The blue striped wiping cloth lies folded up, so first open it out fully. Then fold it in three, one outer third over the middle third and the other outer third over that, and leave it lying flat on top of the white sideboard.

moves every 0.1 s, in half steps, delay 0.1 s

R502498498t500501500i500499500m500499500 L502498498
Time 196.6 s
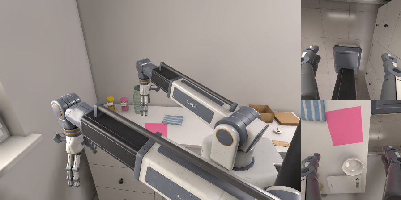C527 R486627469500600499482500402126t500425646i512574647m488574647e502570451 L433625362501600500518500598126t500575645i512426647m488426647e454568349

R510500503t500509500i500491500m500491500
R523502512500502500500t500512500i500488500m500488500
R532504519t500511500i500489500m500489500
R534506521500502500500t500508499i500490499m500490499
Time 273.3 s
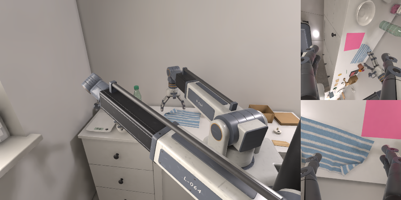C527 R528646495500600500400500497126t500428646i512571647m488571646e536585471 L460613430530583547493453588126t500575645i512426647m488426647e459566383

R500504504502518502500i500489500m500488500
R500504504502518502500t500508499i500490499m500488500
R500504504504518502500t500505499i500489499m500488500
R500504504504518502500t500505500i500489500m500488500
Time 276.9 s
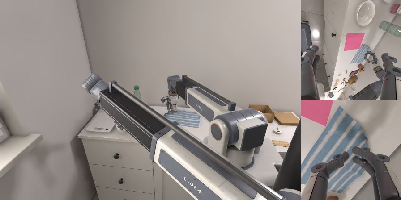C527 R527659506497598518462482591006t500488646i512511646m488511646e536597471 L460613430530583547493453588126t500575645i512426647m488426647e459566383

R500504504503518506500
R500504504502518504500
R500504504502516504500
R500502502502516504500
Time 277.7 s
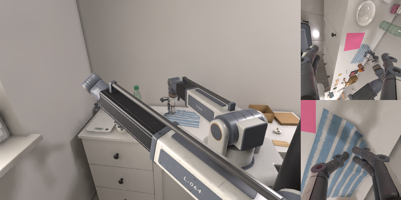C527 R527662508496598521484478596006t500488646i512511646m488511646e537599471 L460613430530583547493453588126t500575645i512426647m488426647e459566383

hold
hold
R502510498
R502524498
R500530498
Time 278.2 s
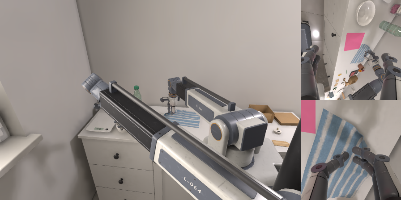C527 R527663508496598521483478596006t500488646i512511646m488511646e537602471 L460613430530583547493453588126t500575645i512426647m488426647e459566383

R500528498t500498500i500503500m500503500
R500516500496500498500
R502504502492500499500t500496500i500504500m500504500
R500500504492500499500t500492501i500504500m500503500
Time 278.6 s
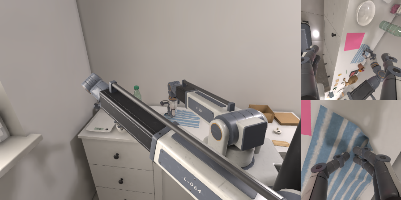C527 R527668508496598520483479596006t500489644i512512646m488513646e537605472 L460613430530583547493453588126t500575645i512426647m488426647e459566383

R500500504492500499500t500491501i500504500m500504500
R500500504494500499500t500489501i500504500m500504500
R500500504494500499500t500488502i500504500m500504500
R500500504494500499500t500487502i500504500m500504500
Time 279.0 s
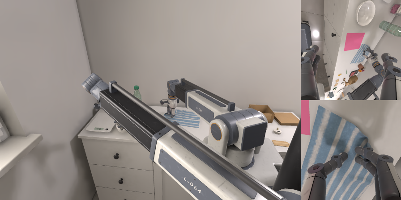C527 R527668509497599515483485597015t500484644i512517646m488517646e536604476 L460613430530583547493453588126t500575645i512426647m488426647e459566383

R500500504t500486502i500505500m500505500
R500502504496500498500t500487502i500505500m500505500
R498502504t500486501i500506500m500506500
R498502504498500500500t500488501
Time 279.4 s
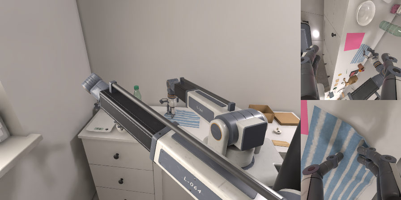C527 R526668510498599511483489598030t500475645i512522647m488522646e535604480 L460613430530583547493453588126t500575645i512426647m488426647e459566383

R500502502498500500500t500487501i500505500m500505500
R500502502i500504500m500504500
R500502504498500498500t500489501i500505500m500505500
R500502504
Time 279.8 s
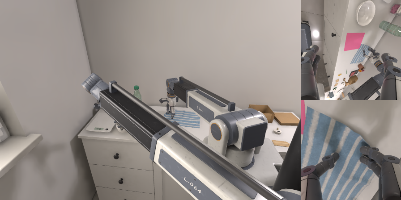C527 R526668512498600509483491598044t500466645i512527647m488527647e535604482 L460613430530583547493453588126t500575645i512426647m488426647e459566383

R498502504t500490501i500505500m500505500
R500502502500500500500t500493501
R500502502t500492501i500505500m500505500
R500502504500500500500t500494501i500504500m500504500
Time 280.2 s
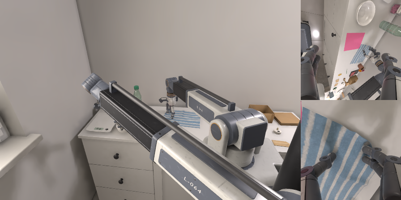C527 R526668513499600507483493598055t500460645i512532647m488532647e534604484 L460613430530583547493453588126t500575645i512426647m488426647e459566383

R498502504t500493501i500506500m500506500
R498504504500498500500i500504500
R498504504t500494500i500505500m500506500
R500502504500500500500i500504500m500504500
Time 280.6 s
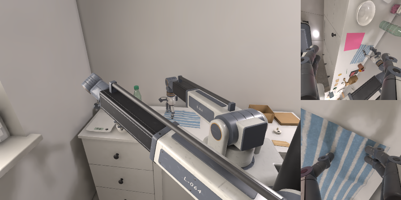C527 R526668514499600506483494598065t500455646i512537647m488537647e534604487 L460613430530583547493453588126t500575645i512426647m488426647e459566383

R500502502t500494500i500505500m500505500
R500502502t500496500i500504500
R500502502t500495500i500505500m500505500
R500502504i500504500
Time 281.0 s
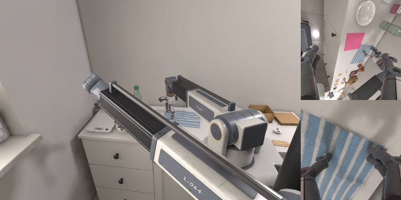C527 R526668515499600505483495598075t500451646i512542647m488543647e533604488 L460613430530583547493453588126t500575645i512426647m488426647e459566383

R500502504t500495500i500506500m500505500
R500502504500500500500i500504500m500504500
R500500504t500495500i500505500m500505500
R498500504i500504500m500504500
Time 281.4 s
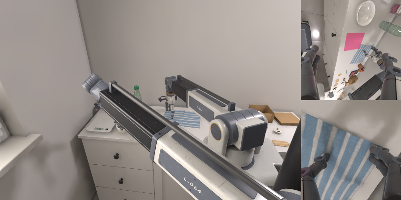C527 R525668516499600504483496598083t500447645i512547647m488547647e533604490 L460613430530583547493453588126t500575645i512426647m488426647e459566383

R498500504t500496500i500504500m500504500
R500500504t500497500i500504500m500504500
R500500504t500498500i500504500m500504500
R500500504t500497500i500504500m500505500
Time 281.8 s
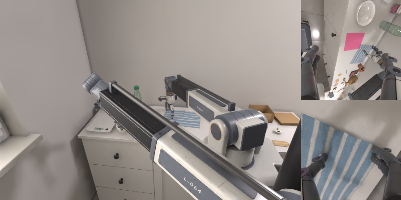C527 R525668518499600504483496598092t500442645i512552647m488551647e533604491 L460613430530583547493453588126t500575645i512426647m488426647e459566383

R500500504i500504500
R498500504t500497500i500505500m500505500
R498500504500500500500
R500498504t500497501i500505500m500505500
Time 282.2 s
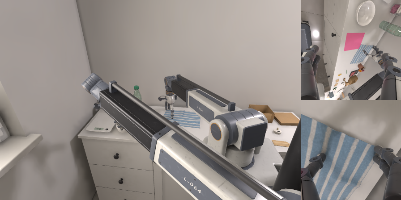C527 R525668519499600504483496598101t500438645i512556647m488556647e533604493 L460613430530583547493453588126t500575645i512426647m488426647e459566383

R500498504
R498498504t500497501i500505500m500505500
R498498504t500498500
R498498504t500497500i500505500m500505500
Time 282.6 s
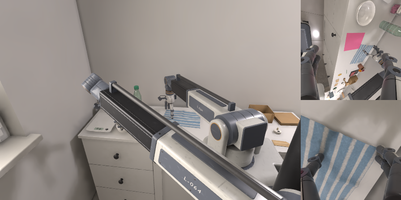C527 R525668520500600503483497598111t500433645i512561647m488561647e532604494 L460613430530583547493453588126t500575645i512426647m488426647e459566383

R500498504t500497500
R500498502
hold
hold
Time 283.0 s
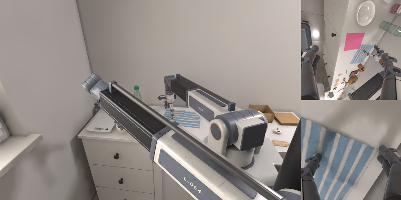C527 R525668521500600503483497598120t500429645i512566647m488566647e532604495 L460613430530583547493453588126t500575645i512426647m488426647e459566383

Rt500501501
R500496498t500502501
R500476496t500503501
R499454492
R496434478500500500500t500503500
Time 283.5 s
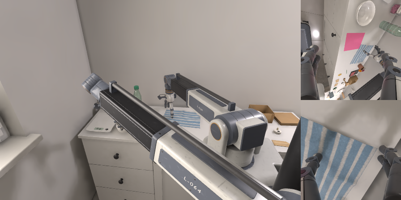C527 R524664521499600504483496598118t500431646i512566647m488566647e532600494 L460613430530583547493453588126t500575645i512426647m488426647e459566383

R492426463498500500500
R488426445496500500500
R485430435496500500500
R486440441496500498500
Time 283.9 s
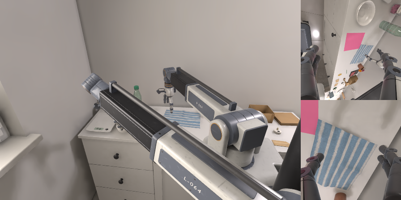C527 R522649511499600502483498599116t500433646i512566647m488566647e530588486 L460613430530583547493453588126t500575645i512426647m488426647e459566383

R487454455
R493474475
R499488490
hold
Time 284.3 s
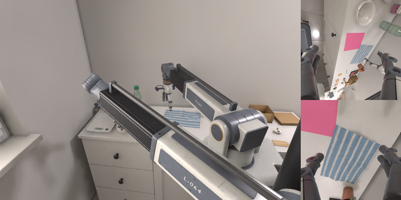C527 R520643505500600501483499599116t500433646i512566647m488566647e529583481 L460613430530583547493453588126t500575645i512426647m488426647e459566383

hold
R502502500498492500500t500504500i500497500m500496500
R502506502500484500500t500511500i500489500m500489500
R500508502500482500500t500511500i500489500m500489500
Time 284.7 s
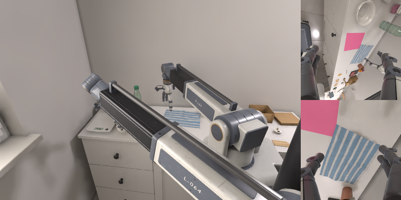C527 R520644505500600500479500598112t500435646i512565647m488564647e529583481 L460613430530583547493453588126t500575645i512426647m488426647e459566383

R500508500500482500500t500509500i500489500m500489500
R500508502500482500500t500505500i500489500m500489500
R502506502500480500500t500504500i500489500m500489500
R502506502500480500500t500505500i500489500m500489500
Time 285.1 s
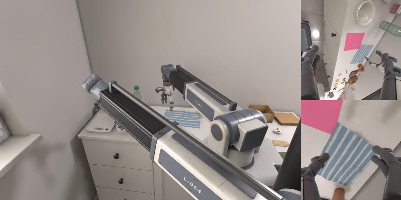C527 R520646506500600500466500594088t500446646i512551647m488550647e529585482 L460613430530583547493453588126t500575645i512426647m488426647e459566383

R500508502502482500500t500507500i500489500m500489500
R500508502502482500500t500508500i500489500m500488500
R502508502500482500500t500509500i500488500m500488500
R502508502500482500500t500509500i500488500m500488500
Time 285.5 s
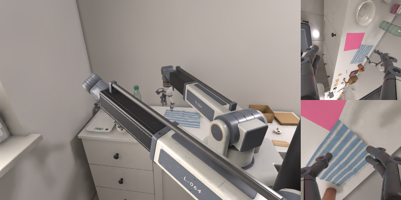C527 R520648507500600500453500588068t500453646i512538647m488537647e529587483 L460613430530583547493453588126t500575645i512426647m488426647e459566383

R500508502500482500500t500508500i500488500m500488500
R500506502500480500500t500511500i500489500m500489500
R500506502500480500500t500512500i500494500m500494500
R502506502500482500500t500512500i500495500m500496500
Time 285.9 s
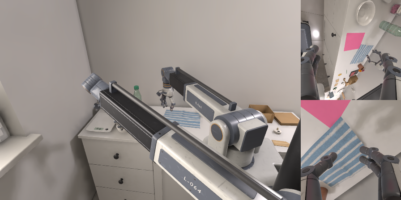C527 R520651508500600500441500581043t500464646i512525647m488524647e529589484 L460613430530583547493453588126t500575645i512426647m488426647e459566383

R502508502500482500500t500506500i500498500
R502508500500482500500t500507498i500492498m500492498
R500508500500482500500t500504500i500499500m500499500
R500506502502482500500t500508498i500495498m500495498
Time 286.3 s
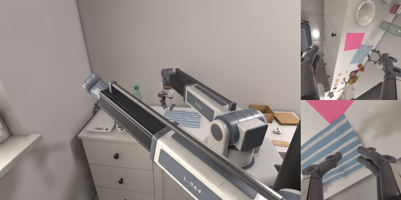C527 R520653508500600500429500571027t500475645i512519646m488518646e529591485 L460613430530583547493453588126t500575645i512426647m488426647e459566383

R500506502502482500500t500516495i500490497m500490497
R502508502500482500500t500501500i500502500m500503500
R502508502500480500500
R500506502500480500500i500508502m500508502
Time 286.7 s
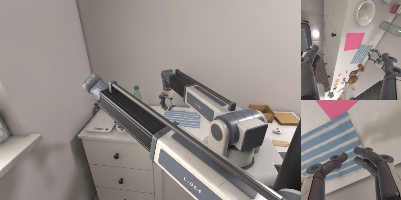C527 R520655509500600500421500562015t500483643i512515645m488516645e529593485 L460613430530583547493453588126t500575645i512426647m488426647e459566383

R500506502500482500500
R500508502500482500500
R502508502500482500500
R502508500500482500500
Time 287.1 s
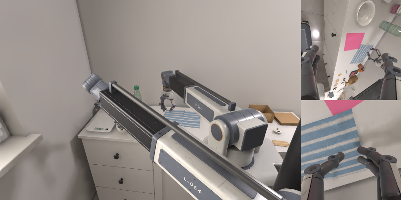C527 R520658510500600500413500550026t500478645i512521646m488521646e529595486 L460613430530583547493453588126t500575645i512426647m488426647e459566383

R500508502500482502500
R500506502502480502500
R500506502502480500500
R500506500500482500500
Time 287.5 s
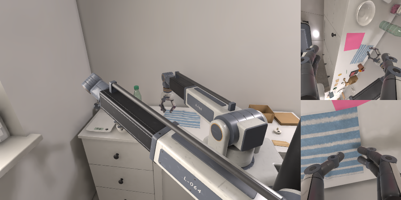C527 R520660511500600500407499537027t500478645i512521646m488521646e529597487 L460613430530583547493453588126t500575645i512426647m488426647e459566383

R500506502500484500500
R502504500500490500500
hold
hold
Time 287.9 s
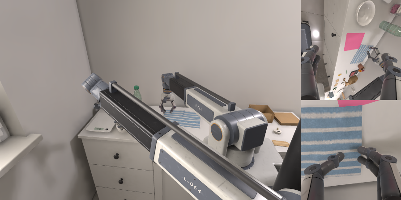C527 R520662511500600500404500528027t500478645i512521646m488521646e529598487 L460613430530583547493453588126t500575645i512426647m488426647e459566383

hold
R498512500
R496526500
R496532500
R498528498
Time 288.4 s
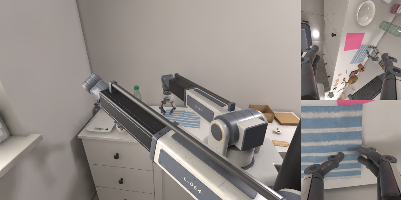C527 R520665511500600500404500529027t500478645i512521646m488521646e528601488 L460613430530583547493453588126t500575645i512426647m488426647e459566383

R500516498
hold
R502502498
Rt500500501
Rt500503501i500497501m500497501
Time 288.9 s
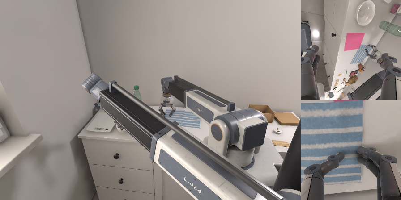C527 R520668511500600500404499529026t500478645i512521646m488521646e528604488 L460613430530583547493453588126t500575645i512426647m488426647e459566383

Rt500504501i500496501m500496501
Rt500505500
Rt500505500i500495500m500495500
Rt500505500i500495500m500494500
Rt500505500i500495500
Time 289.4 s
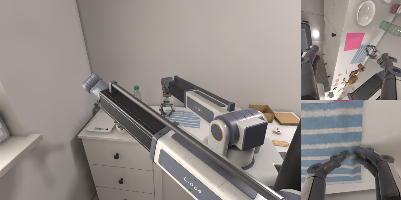C527 R519668511500600500404499529018t500482646i512517647m488517647e528604488 L460613430530583547493453588126t500575645i512426647m488426647e459566383

Rt500505500i500495500m500495500
Rt500505500i500495500m500495500
Rt500505500i500495500m500495500
Rt500504500i500496500m500495500
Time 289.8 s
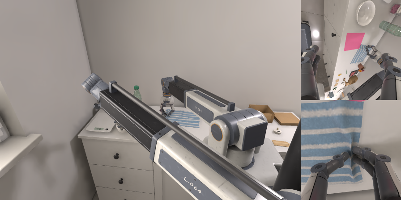C527 R520668511500600500404500529004t500489645i512511646m488510646e528604488 L460613430530583547493453588126t500575645i512426647m488426647e459566383

Rt500504500i500496500m500495500
Rt500504500i500496500m500496500
Rt500504500i500496500m500495500
Rt500499500i500495500m500495500
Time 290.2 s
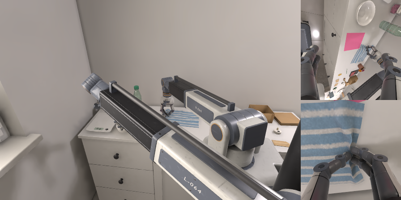C527 R520668511500600500404500529000t500492646i512507647m488506647e528604488 L460613430530583547493453588126t500575645i512426647m488426647e459566383

Rt500499500i500495500m500494500
Ri500494499
Rt500504499i500498499m500498499
Rt500508497i500496498m500496498
Rt500512495i500494496m500494496
Rm500492496
Ri500493497
